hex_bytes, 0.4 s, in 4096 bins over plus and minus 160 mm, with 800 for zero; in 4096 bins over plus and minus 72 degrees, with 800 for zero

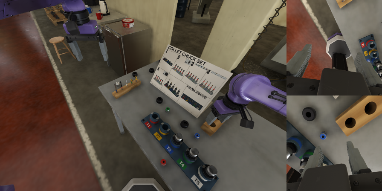R 322 455 255, -1 100 0, 99 1 17, 52. L -203 241 419, 0 100 0, 100 0 0, 94. Base. Head 0 49. Camera 1474, 0 75 66, 100 0 0

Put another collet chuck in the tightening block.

933BBD82D8088016B5770800800800800800800000800800800800800
